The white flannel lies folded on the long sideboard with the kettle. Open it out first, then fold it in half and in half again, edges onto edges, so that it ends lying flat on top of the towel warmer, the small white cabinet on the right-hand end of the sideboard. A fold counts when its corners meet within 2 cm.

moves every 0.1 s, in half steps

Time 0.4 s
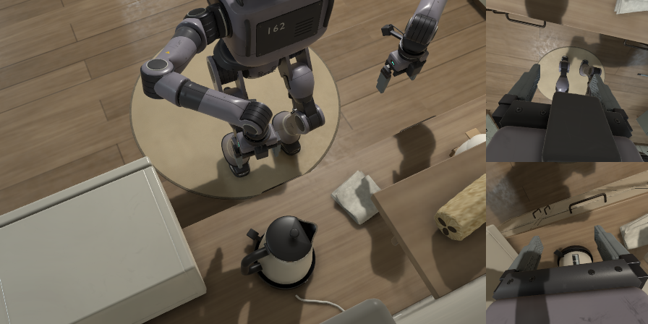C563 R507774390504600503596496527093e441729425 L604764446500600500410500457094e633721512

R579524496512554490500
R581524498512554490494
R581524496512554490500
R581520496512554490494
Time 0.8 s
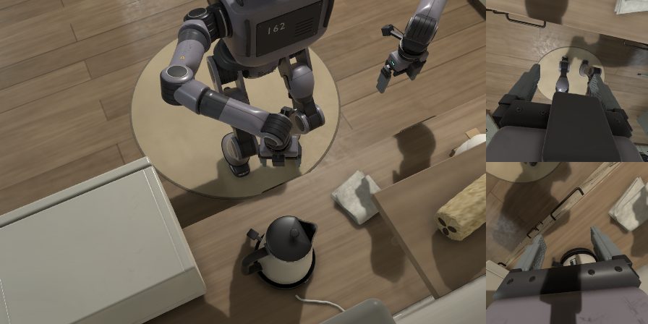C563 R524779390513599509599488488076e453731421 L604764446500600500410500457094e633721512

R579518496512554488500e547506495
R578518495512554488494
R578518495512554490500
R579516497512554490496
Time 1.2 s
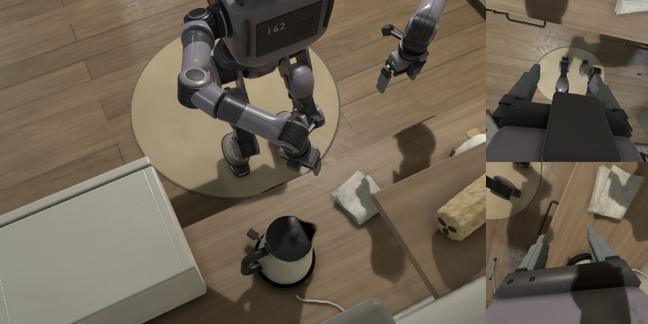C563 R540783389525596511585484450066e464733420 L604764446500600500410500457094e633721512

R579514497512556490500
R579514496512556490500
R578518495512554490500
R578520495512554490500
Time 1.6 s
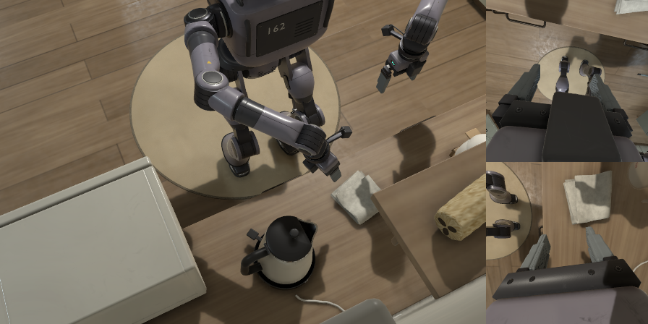C563 R557786388535593507557485419066e474736420 L604764446500600500410500457094e633721512

R579524496512554490500
R579526496512554490500
R581530496512554490500
R578530495510554489500
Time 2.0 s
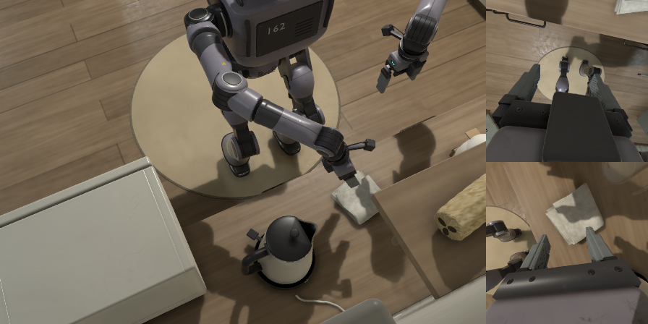C563 R574792387544590500520491402066e486740422 L604764446500600500410500457094e633721512

R579532497512554490500
R579532496512554490500
R579536496512556490500
R559526497507542493500
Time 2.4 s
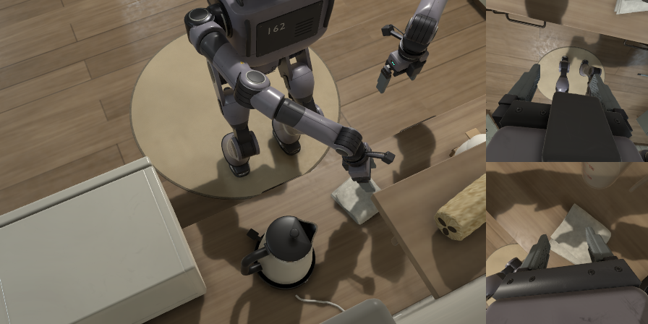C563 R590799387548587490481500402066e500746428 L604764446500600500410500457094e633721512

R527512498
hold
hold
R500504500500500500500
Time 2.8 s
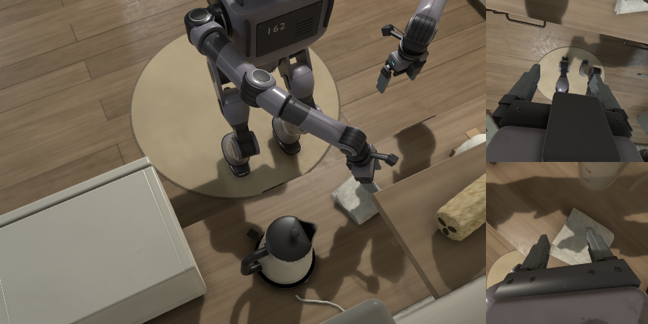C563 R592800386548587489477500403066e504748430 L604764446500600500410500457094e633721512

R502536502
R501568506500498500500
R501572506500496500500
R500556502
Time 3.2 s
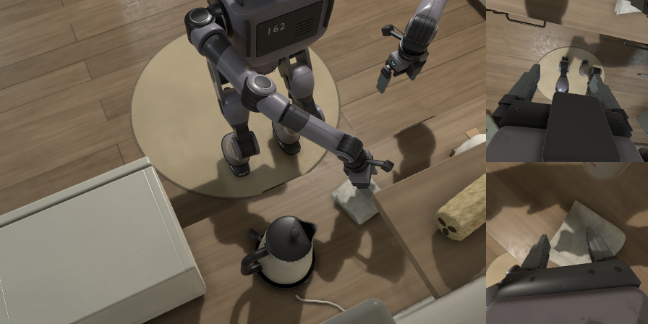C563 R592812387549587489478500402066e505753430 L604764446500600500410500457094e633721512

R500544500
R500538500500500500494
R500522500
hold
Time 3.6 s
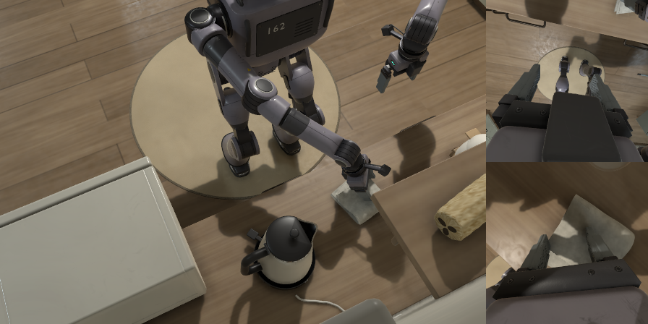C563 R592818387549587489478500402066e506758431 L604764446500600500410500457094e633721512

hold
hold
R500504500500500500494
hold
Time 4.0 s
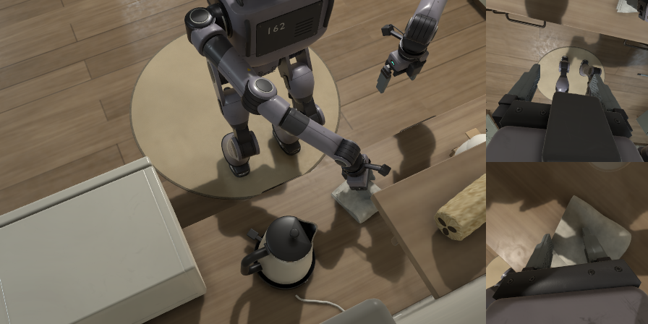C563 R592818387549586489478500402054e505758431 L604764446500600500410500457094e633721512

R498504502502500500496
hold
hold
R500504502500500500494
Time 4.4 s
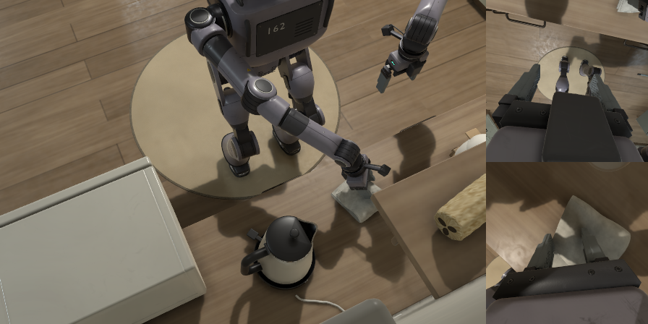C563 R592818387549586489478500402045e505758431 L604764446500600500410500457094e633721512

hold
R500502500502500502494
hold
R500504502500500500496
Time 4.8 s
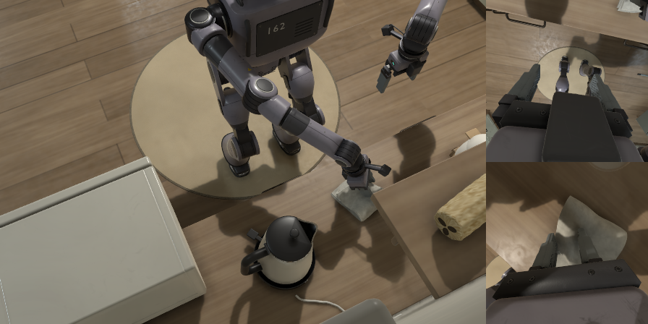C563 R592818387549587489478500402036e506758431 L604764446500600500410500457094e633721512

hold
R498504502500500500494
hold
R500504500502500502494
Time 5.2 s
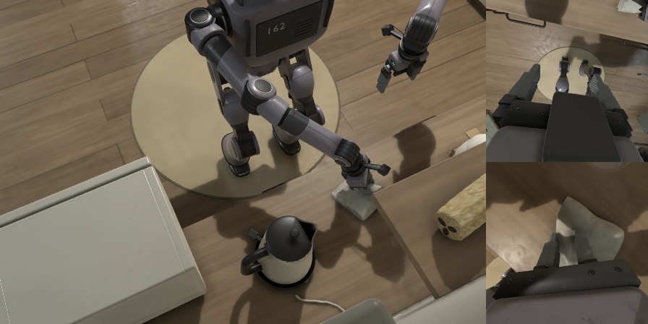C563 R592818387549586488478499402024e505757430 L604764446500600500410500457094e633721512

hold
R500504502502500500496
hold
R500504502500498500494
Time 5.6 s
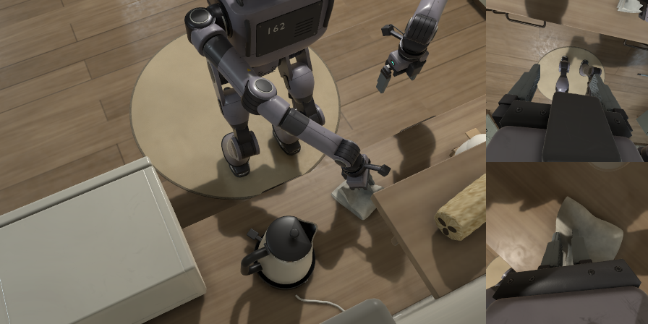C563 R592818387549586489478500402015e505758431 L604764446500600500410500457094e633721512

hold
R500504502500500500494
hold
R500504502502500500497
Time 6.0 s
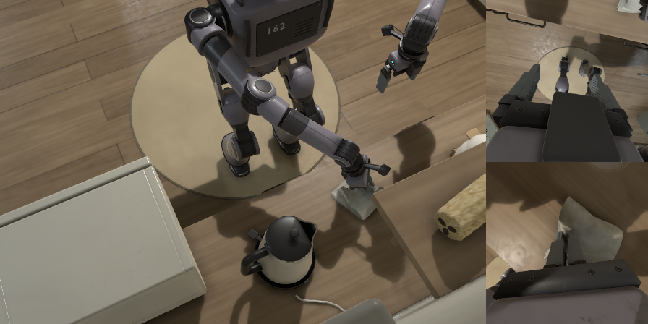C563 R592818387549586489478500402006e505757431 L604764446500600500410500457094e633721512

hold
R500504502502500502497
hold
hold
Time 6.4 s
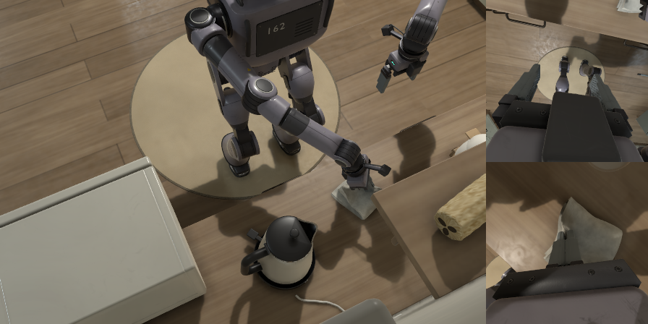C563 R592818387549587489478500402004e506758431 L604764446500600500410500457094e633721512

hold
hold
R500476502500500500504
R500448502
R498430502e491448495
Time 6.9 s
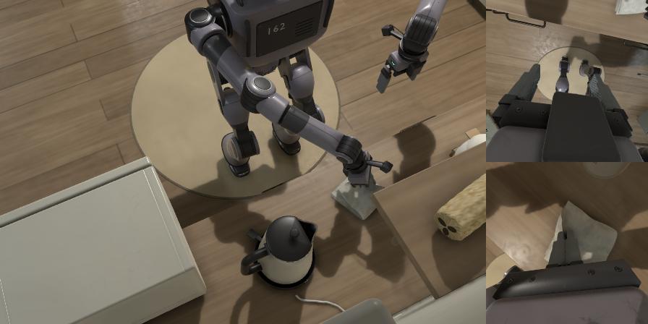C563 R592811387549587489478500402004e504754430 L604764446500600500410500457094e633721512

R495428505502502500500
R487420508505520505500
R480410513511538508500
R475402519515552510500
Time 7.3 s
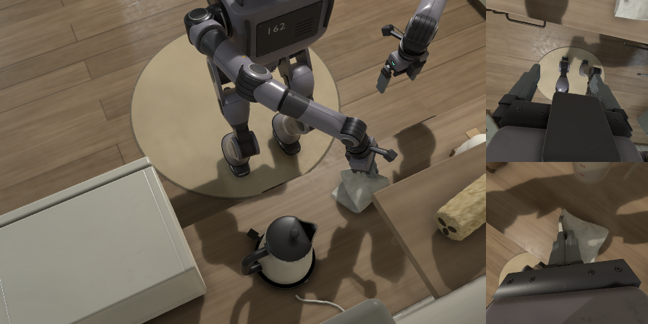C563 R589793389543589485461504408005e501741430 L604764446500600500410500457094e633721512

R472398522517558511500
R470396524516560513500
R466394525518562513500
R460408526518562513500
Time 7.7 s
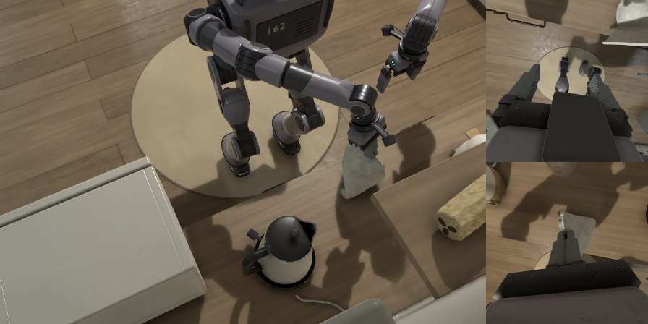C563 R583771394528594481425509434005e502726436 L604764446500600500410500457094e633721512

R453426530519562511500
R449444531519564509500
R442454534519564509500
R440462534519562509500
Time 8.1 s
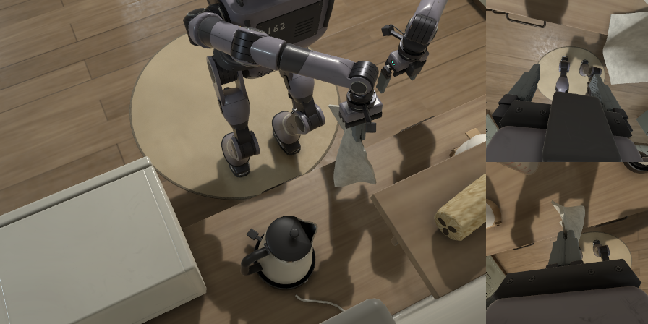C563 R571760401514598484404510475005e499716440 L604764446500600500410500457094e633721512

R440464536519562509500
R440464536519564509500
R440466536519564509500
R445476532519564507500e471470508
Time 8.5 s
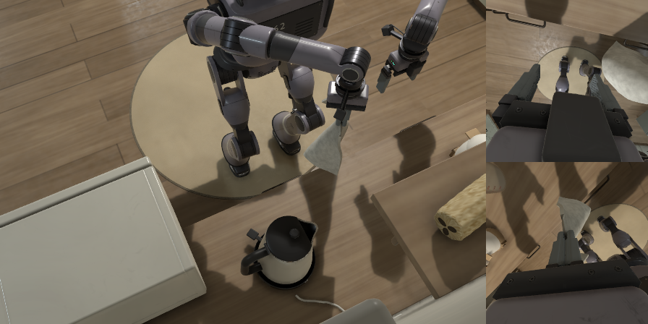C563 R559753409503600493402505521005e493709441 L604764446500600500410500457094e633721512

R453492531519562507500e473476506
R461522533512564504500e464478501
R469552534504566503500e455488489
R477572533502566500500
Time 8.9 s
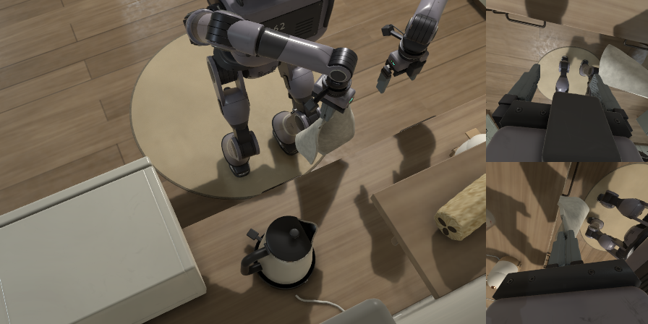C563 R551759416500600500422500563004e485704441 L604764446500600500410500457094e633721512

R483584532502566500500e472502486
R488594529500562500500e482510483
R488600525500556500500
R492604515500536500500
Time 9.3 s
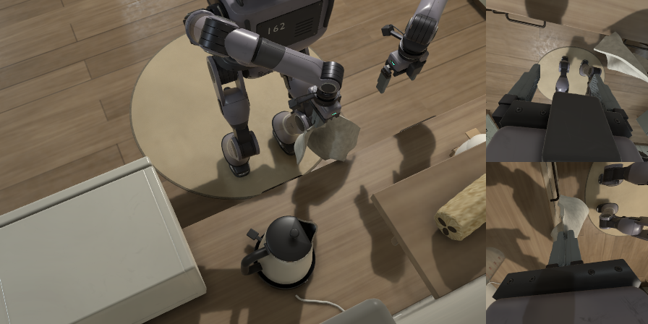C563 R549779421500600500455500589004e481706438 L604764446500600500410500457094e633721512

R497608508
R500612502
R500612498
R506610489
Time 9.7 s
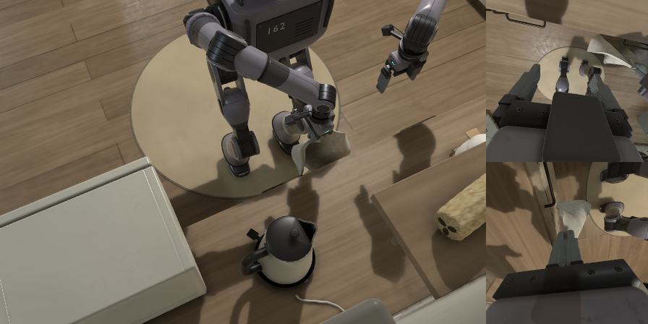C563 R549803421499600500457499590004e485713434 L604764446500600500410500457094e633721512

R512596475
R520574459e524568473
R526550445e515578468
R530530436498500498500e514574474
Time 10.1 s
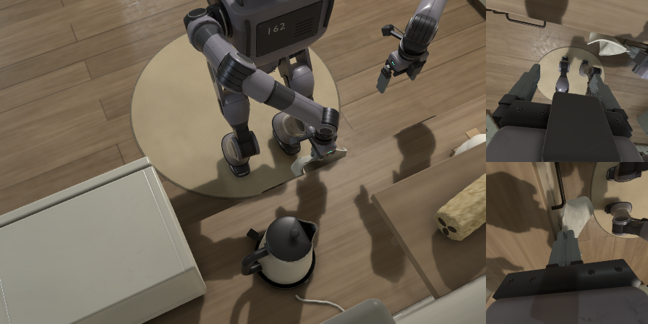C563 R553817412500600501457499590004e491727428 L604764446500600500410500457094e633721512

R533520430496500497500e518566485
R537514425490500497500e523562493
R538510423487500494500
R538506421485502492500
